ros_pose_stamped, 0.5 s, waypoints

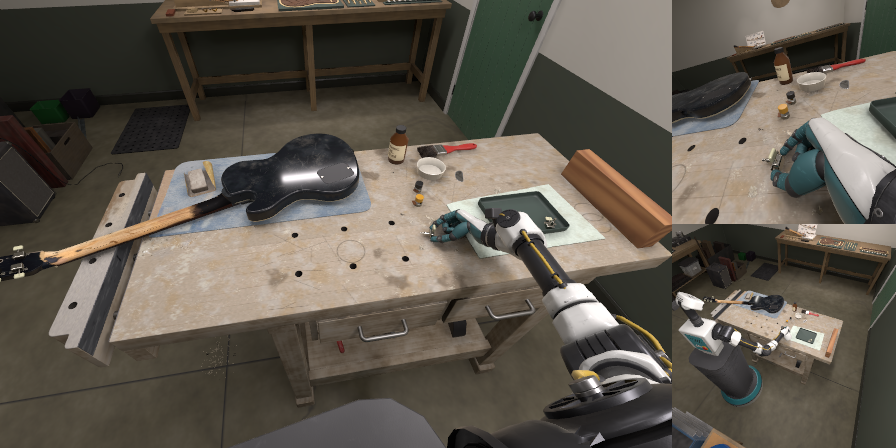R 505 -455 15, 32 70 -64, 91 -42 0, 13, tips 15 27 124, 15 67 125, 7 43 74, -10 40 66, -21 39 60. Base. Head -18 48. Camera 66 -30 662, 64 -20 -74, -31 -95 0
pose: {position: {x: 0.5048, y: -0.4548, z: 0.0147}, orientation: {x: -0.763, y: -0.490, z: -0.354, w: 0.230}}
gripper: {position: 0.0132}
thumb: {thumb_x: 0.0153, thumb_y: 0.0270, thumb_z: 0.1243}
index: {index_x: 0.0154, index_y: 0.0673, index_z: 0.1253}
middle: {middle_x: 0.0067, middle_y: 0.0431, middle_z: 0.0741}
ring: {ring_x: -0.0097, ring_y: 0.0402, ring_z: 0.0662}
little: {little_x: -0.0211, little_y: 0.0386, little_z: 0.0595}
base: {forward: 0.0000, left: 0.0000, turn_left: 0.000}
head: {pan: -0.312, tilt: 0.836}

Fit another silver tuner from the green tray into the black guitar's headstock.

pose: {position: {x: 0.5047, y: -0.4546, z: 0.0147}, orientation: {x: -0.762, y: -0.489, z: -0.355, w: 0.230}}
gripper: {position: 0.0000}
thumb: {thumb_x: 0.0154, thumb_y: 0.0320, thumb_z: 0.1235}
index: {index_x: 0.0153, index_y: 0.0612, index_z: 0.1246}
middle: {middle_x: 0.0066, middle_y: 0.0432, middle_z: 0.0734}
ring: {ring_x: -0.0097, ring_y: 0.0399, ring_z: 0.0655}
little: {little_x: -0.0210, little_y: 0.0385, little_z: 0.0595}
